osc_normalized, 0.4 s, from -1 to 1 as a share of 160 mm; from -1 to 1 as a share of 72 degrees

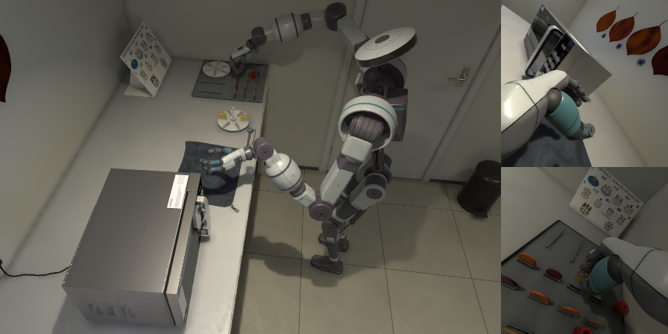R 854 -352 90, 0 0 -100, 97 26 0, 0, tips 21 49 153, 33 69 154, 9 69 154. L 648 480 191, 97 0 -26, 0 -100 0, 56, tips 21 -20 153, 34 -96 154, 9 -96 154. Base. Camera 40 1543 1439, 24 -64 -73, -93 -37 2

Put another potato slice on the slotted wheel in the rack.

[-0.204, 0.490, 0.162, 0.002, -0.002, 0.087, 1.00, 0.000, 0.000, 0.000, 0.000, 0.000, 0.000, 0.000, 0.000, 0.000, 0.000, 0.000, 0.000, 0.000, 0.000, 0.000, 0.06, 0.000, 0.000, 0.000, 0.000, 0.000, 0.000, 0.000, 0.000, 0.000, 0.000, 0.000, 0.000]
